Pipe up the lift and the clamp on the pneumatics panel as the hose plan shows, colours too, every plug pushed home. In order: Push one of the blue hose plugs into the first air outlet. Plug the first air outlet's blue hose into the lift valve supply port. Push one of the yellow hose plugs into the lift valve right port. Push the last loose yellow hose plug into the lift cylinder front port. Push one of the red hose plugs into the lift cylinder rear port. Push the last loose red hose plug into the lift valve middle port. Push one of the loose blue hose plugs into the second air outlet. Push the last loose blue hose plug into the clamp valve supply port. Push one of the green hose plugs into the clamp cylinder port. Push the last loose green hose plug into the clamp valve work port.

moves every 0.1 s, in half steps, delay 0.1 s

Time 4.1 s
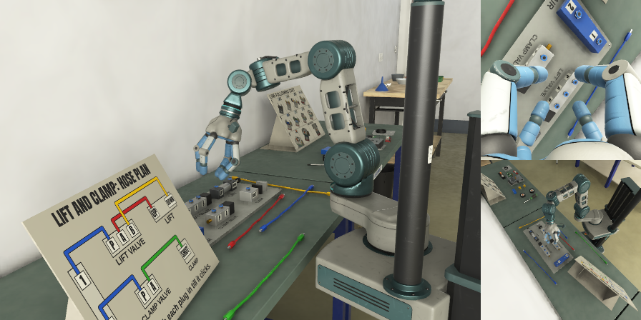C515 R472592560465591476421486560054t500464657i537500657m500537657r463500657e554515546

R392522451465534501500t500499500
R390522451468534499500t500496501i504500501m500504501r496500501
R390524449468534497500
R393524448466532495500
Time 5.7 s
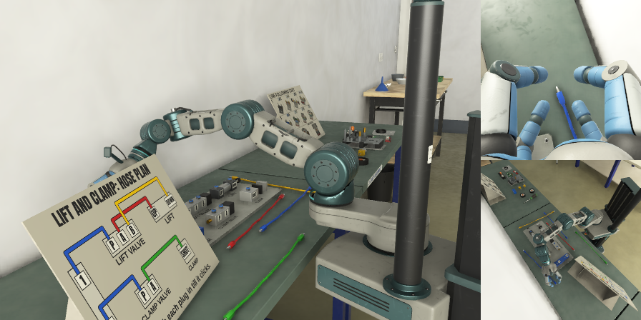C515 R410608527455571446479550584056t500463657i538500657m500537657r462500657e502552548

hold
hold
R498512498t500505500i495500500m500495500r505500500
R497528495
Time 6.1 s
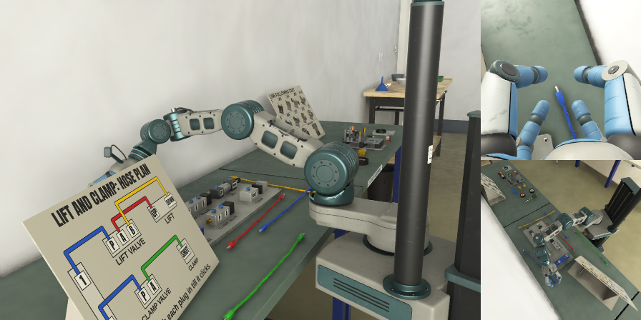C515 R410608527454571446478550584056t500463657i538500657m500537657r462500657e502552549

R493544493t500505500
R493552493t500505500i495500500m500495500r505500500
R495548493500498500500t500505500i495500500m500495500r505500500
R497538495t500501500i498500500m500498500r502500500
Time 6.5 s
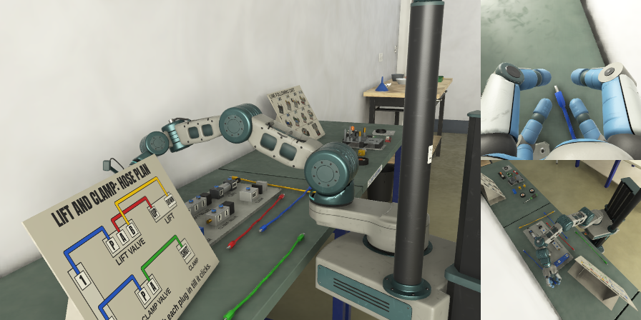C515 R409619525455571446478550584041t500470657i531500657m500531657r469500657e500556548

R498524500t500506498i491500497m500491497r509500497
R500514500t500501500i499500500m500499500r501500500
R502506500t500506498i492500497m500492497r508500497
Rt500502501i499500501m500499501r501500501
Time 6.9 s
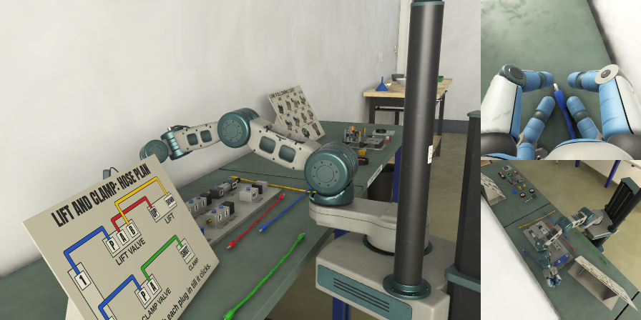C515 R409623525455571446478550584033t500473657i526500656m500526656r474500656e499557548

R500506500t500510501i491500501m500491501r509500501
R498508500t500504501i497500501m500497501r503500501
R500508500t500508496i488500495m500489495r511500495
Rt500517491i474500486m500475486r525500486
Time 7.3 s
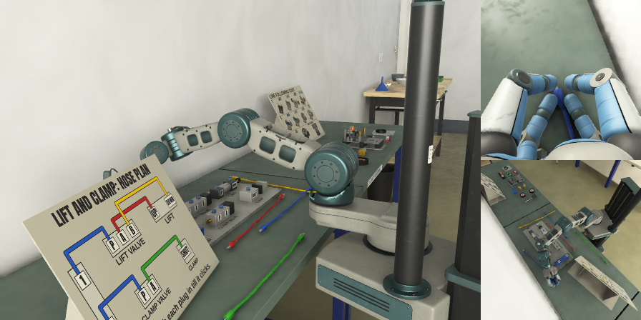C515 R409624525455571446477550584019t500481657i519500656m500519656r480500656e499557548

R500504500t500523486i465500477m500465477r535500477
Rt500518490i473500482m500469480r531500480
Rt500509495i485500491m500478487r522500487
Rt500513493i481500487m500473482r527500482
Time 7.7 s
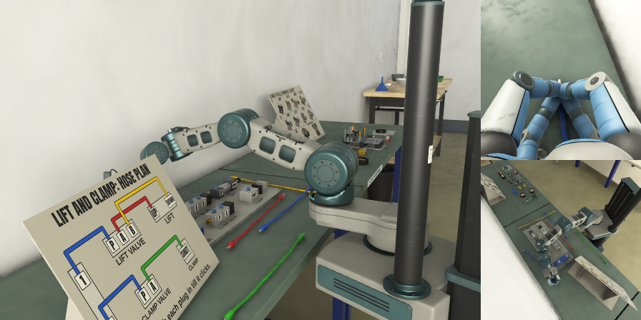C515 R409624525455571446478550584005t500490652i507500651m500514654r486500654e499558548

Rt500514491i480500485m500472480r529500480
Rt500514491i479500485m500471480
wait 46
R500498500
R500492500
R500478500
R500460500
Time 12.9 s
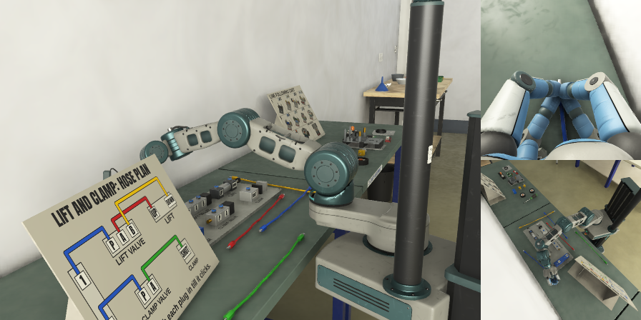C515 R409623525455571446478550584005t500490652i507500651m500514654r486500654e499557548

R498452500
R498458500
R500474500
R500488500
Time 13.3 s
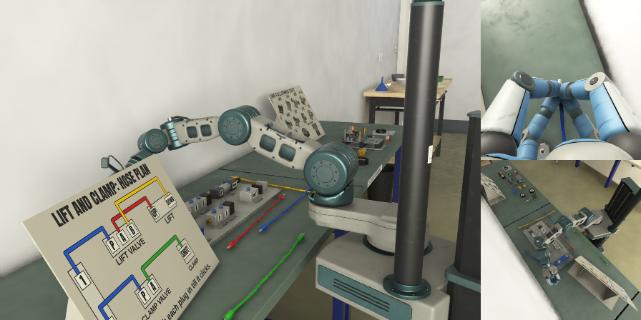C515 R408614525455571446478550584005t500490652i507500651m500514654r486500654e500555548

hold
R500500500
hold
hold
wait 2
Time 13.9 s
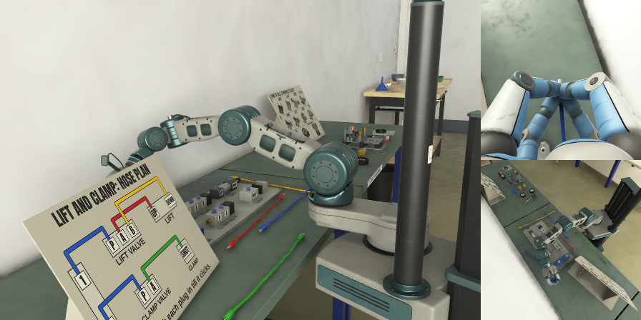C515 R408613525455571446478550584005t500490652i507500651m500514654r486500654e500555548

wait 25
R504486503502504500500
R509468505504510501500
R517446507506516499500
R525430508507524497500
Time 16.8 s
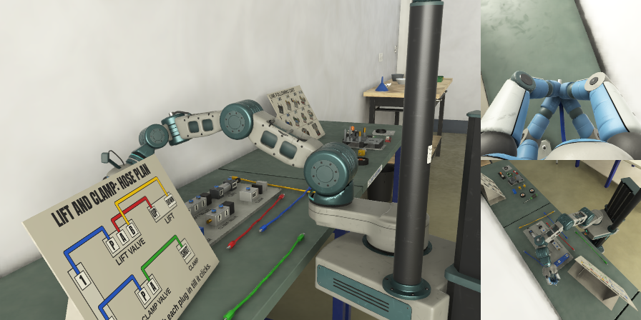C515 R409610526453572448480549585005t500490652i507500651m500514654r486500654e502549547

R531408507509530497500
R537388510512536498500
R541376512513540496500
R543370510513540494500e585434446
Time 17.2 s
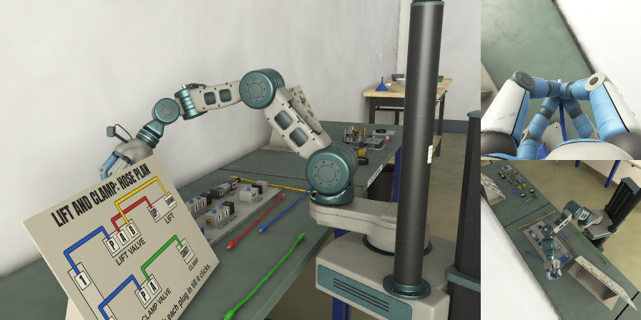C515 R416588529443575467504543590005t500490652i507500651m500514654r486500654e522524535

R543370512513542494500
R542370514513542496500
R544374519512540498500
R549378526510538498500
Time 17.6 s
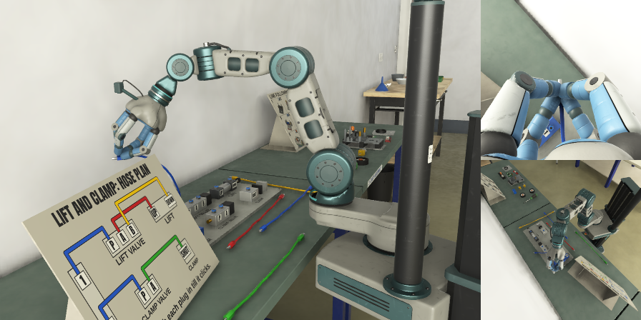C515 R424564532439579489529535589005t500490652i507500651m500514654r486500654e533516527

R559388537508536499500
R566400544506532501500
R571410555503528505500
R573416568501526506500
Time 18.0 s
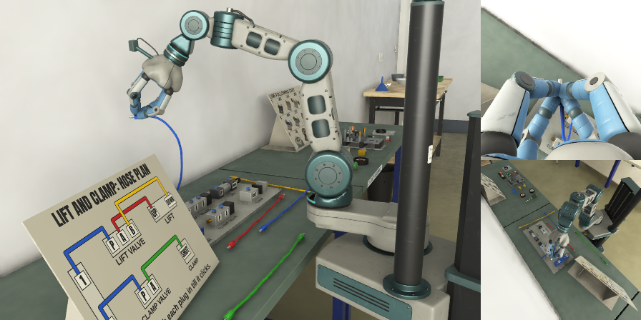C515 R439538541438578511553531579005t500490652i507500651m500514654r486500654e546513519

R576420574501524506500
R580424575501522506500
R584430575501520506500
R587436578501518506500
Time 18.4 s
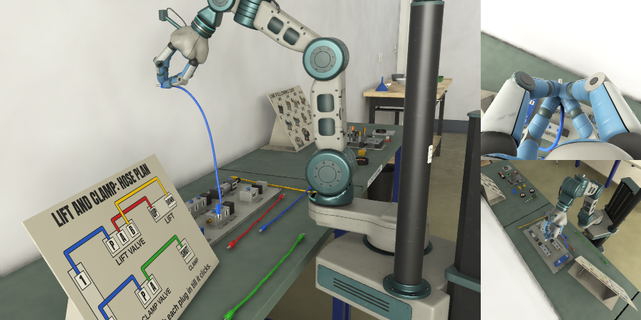C515 R453523555437575520563534570005t500490652i507500651m500514654r486500654e552512522

R591452580505516507500
R595466579507514509500
R601476580509512509500
R608482587511510508500
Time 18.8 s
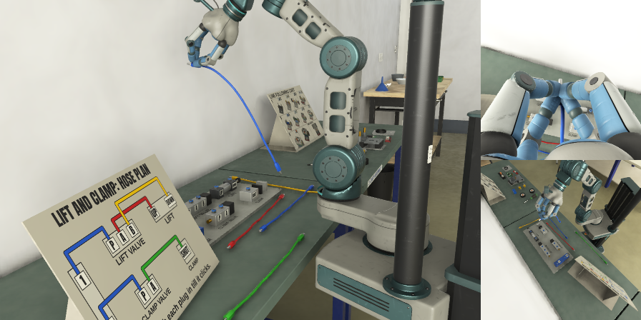C515 R473512572435570530569536563005t500490652i507500651m500514654r486500654e565512529

R608492587511508506500
R607498583511506508500
R607498581513506508500
R609496581513506508500e585500511
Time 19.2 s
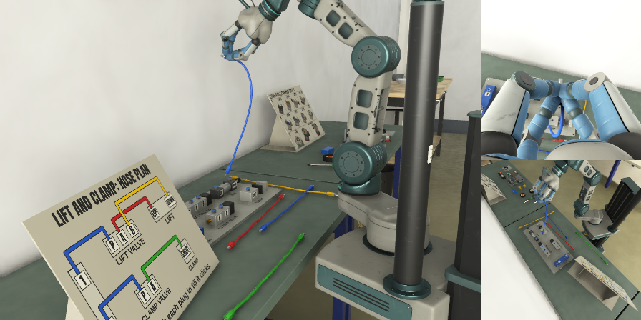C515 R498510593434562542571534562005t500490652i507500651m500514654r486500654e592513534

R604498578511506506500
R598502575509504505500
R579506564508502501500
R557512551505498497500
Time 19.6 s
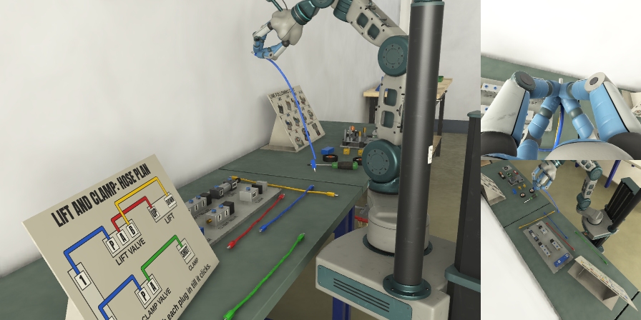C515 R518509608433556549572532562005t500490652i507500651m500514654r486500654e603513536

R527520538501494490500
R506528525498490486500
R483538506497486481500
R463546488495482477500
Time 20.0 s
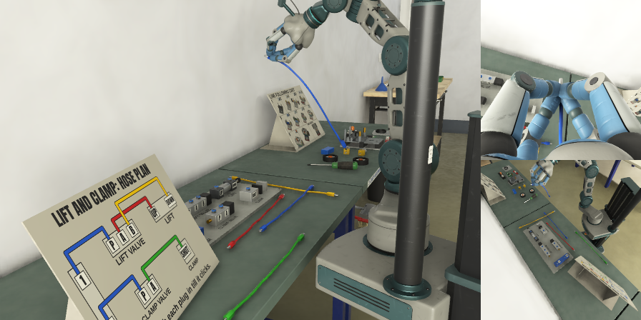C515 R525514617435560546571526566005t500490652i507500651m500514654r486500654e603513546

R452554471493476479500
R448562458493470481500
R448568440494464485500
R445576423494460487500
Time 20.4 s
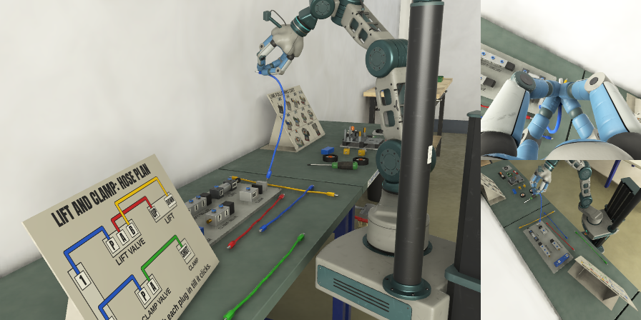C515 R515526609437571531560519578005t500490652i507500651m500514654r486500654e597515553

R446578413494458489500
R444580413494456489500
R443580411496456489500
R445578409495456491500
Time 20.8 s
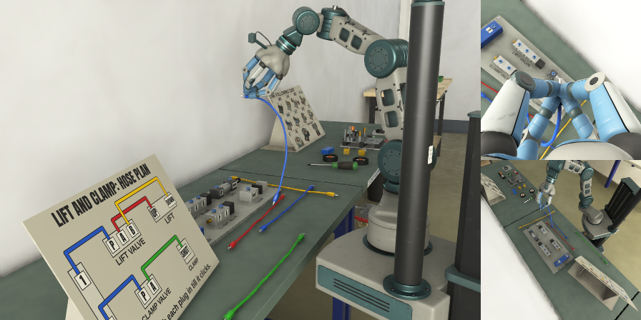C515 R503543591438578508534518592005t500490652i507500651m500514654r486500654e595515550

R449578405493458491500
R457578407491460493500
R475578407491464495500
R495580410488468496500
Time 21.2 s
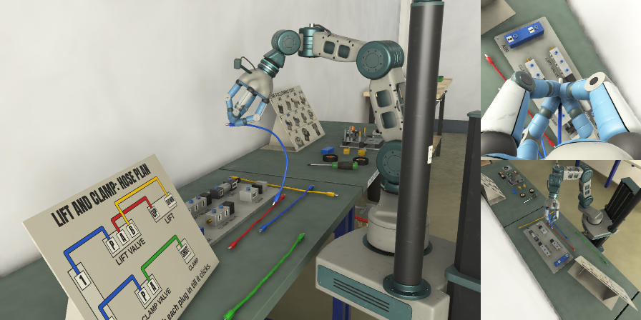C515 R494558572443581488509520597005t500490652i507500651m500514654r486500654e590516550

R513586413486472496500
R525590413486474498500
R534592410484476498500
R540592409484476498500
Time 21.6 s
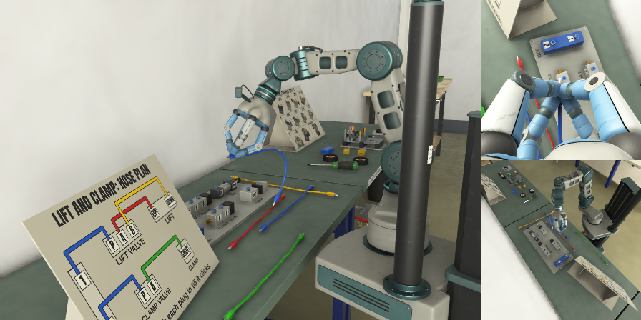C515 R495577552450581469488529595005t500490652i507500651m500514654r486500654e591516548

R540590411484476498500
R537588413484478498500
R534586418484480498500
R531586426484480498500e471524506
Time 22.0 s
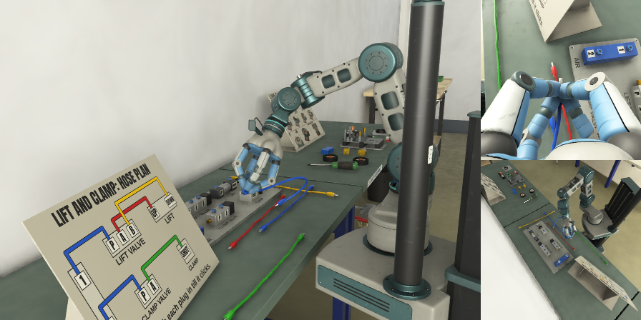C515 R504596532458577452473540588005t500490652i507500651m500514654r486500654e590517547

R530580438486482498500
R526570447490486500500
R516556462494492501500
R510544475496494499500
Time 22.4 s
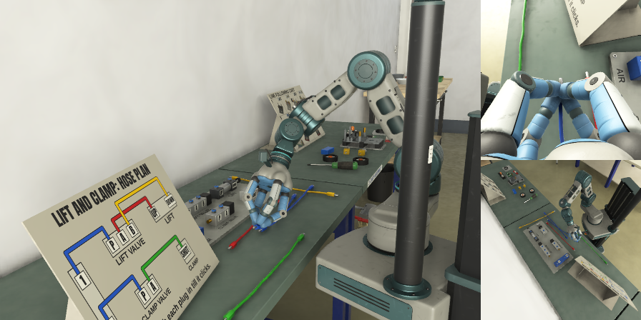C515 R510613517465572440462548579005t500490652i507500651m500514654r486500654e583522549

R506530487
R501518494
R500510498
R500508498
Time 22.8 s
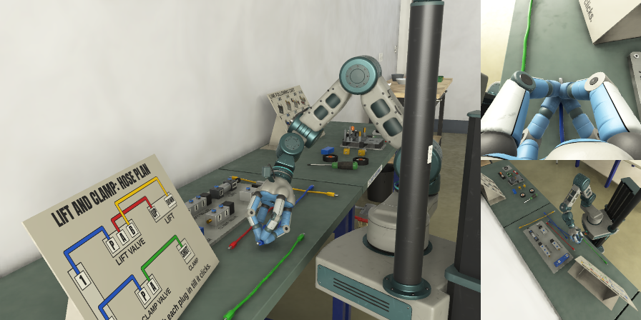C515 R512621514467571438460549577005t500490652i507500651m500514654r486500654e578525549

hold
hold
hold
hold
hold
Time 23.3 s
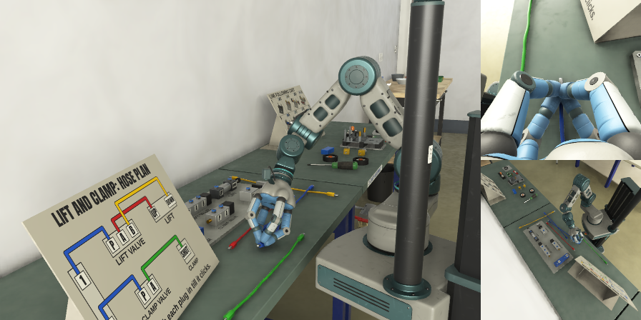C515 R512622513467571438460549577005t500490652i507500651m500514654r486500654e578525549

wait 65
R500494500
R500486500
R496478497504496503500
R492472497510492503500
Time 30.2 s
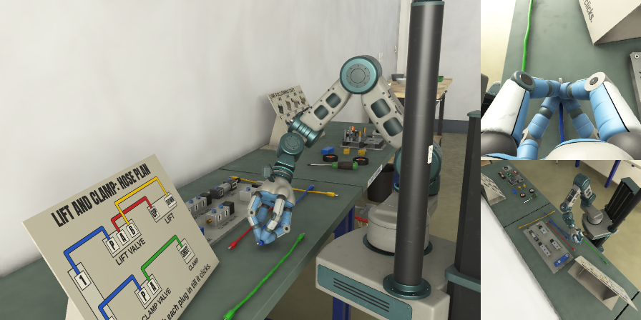C515 R512620513467571438460549577005t500490652i507500651m500514654r486500654e579525549

R487466494515486506500
R481462491521480509500
R473466488528472512500
R468470487534468513500
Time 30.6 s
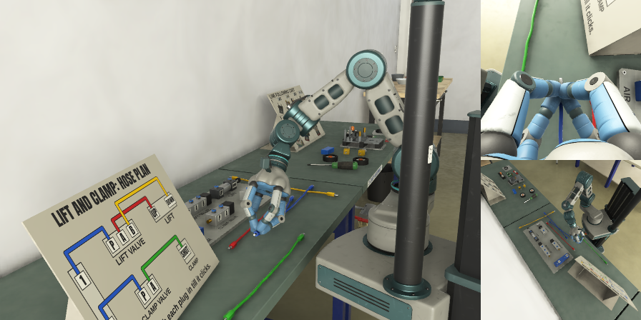C515 R509612512470577444448536577005t500490652i507500651m500514654r486500654e581521546

R466474485538466514500
R468474483540464516500
R466474485542464518500
R465472489542464516500
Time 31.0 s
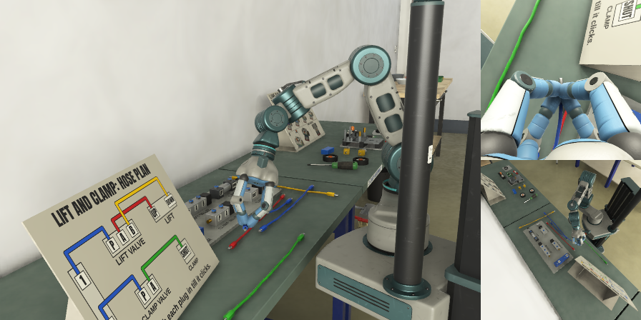C515 R500606509473589463424504564005t500490652i507500651m500514654r486500654e581517539

R465474493542466516500
R464476501542468516500e497500477
R465476507544468517500
R463478515544468517500
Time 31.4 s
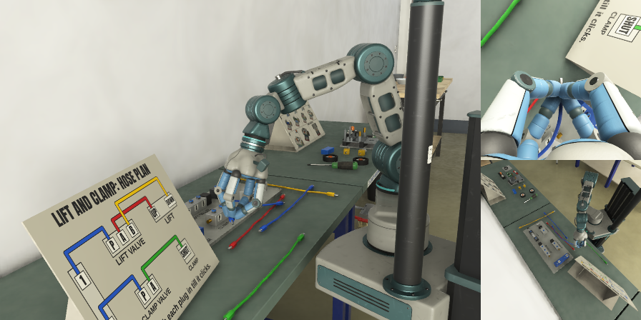C515 R493601509469594484411477540005t500490652i507500651m500514654r486500654e580517535

R458482522546470519500
R455484530546470519500
R450484539545472521500
R440488548545472523500
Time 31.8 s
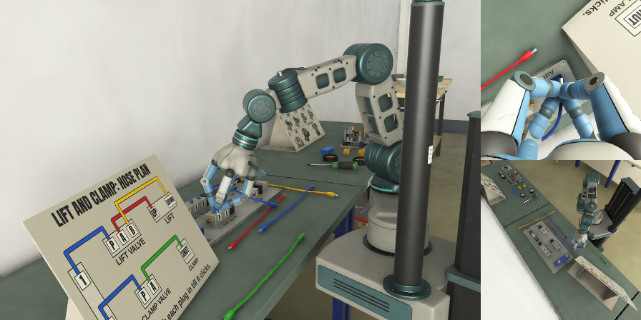C515 R484597515459591503410459512005t500490652i507500651m500514654r486500654e577517532

R430492560545472525500
R423498567543476525500
R418508564543482525500
R415518554541488522500
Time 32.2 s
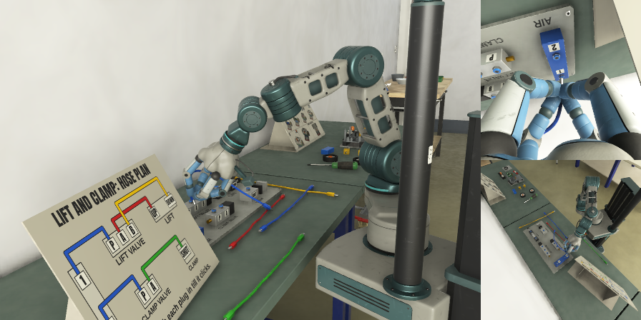C515 R466596529440577523420444477005t500490652i507500651m500514654r487500654e568519530

R422528537538494518500
R436534525532500513500
R452536511523504509500
R467536505515506506500
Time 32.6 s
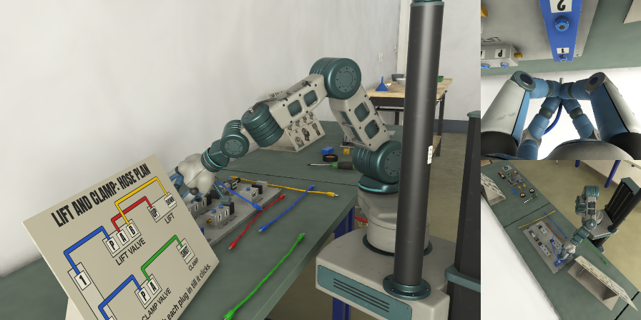C515 R452602535433564537426444463005t500490652i507500651m500514654r487500654e554526524

R484528502509504505500
R496520501
R500510502
hold
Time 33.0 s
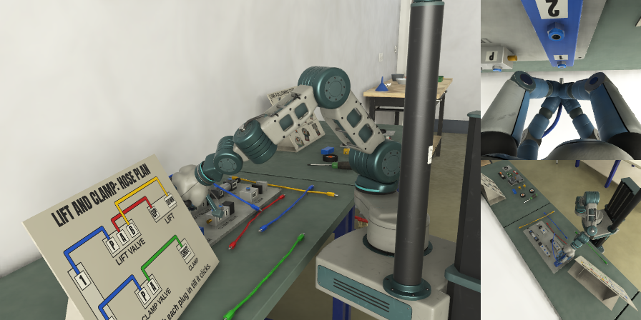C515 R449606535432561541426444462005t500490652i507500651m500514654r487500654e550529521

hold
hold
hold
hold
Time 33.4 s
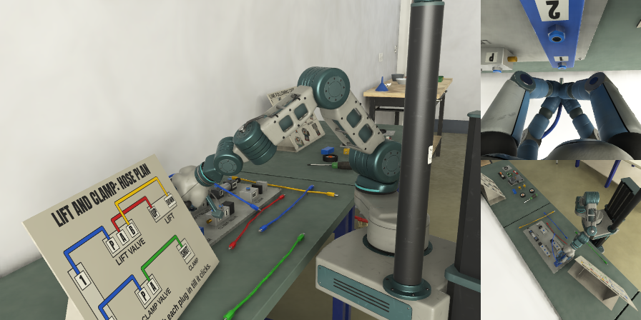C515 R449607535432561541426444462005t500490652i507500651m500514654r487500654e549529521

hold
hold
hold
R500508498502500500500
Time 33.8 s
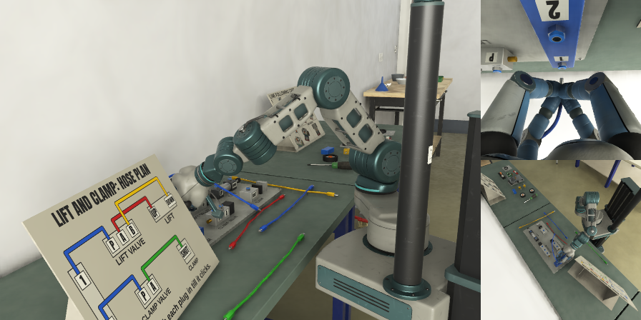C515 R449607536432561541426444462005t500490652i507500651m500514654r487500654e549529521

R498518498506500503500
R498522498
R500522500504500503500
R500518500
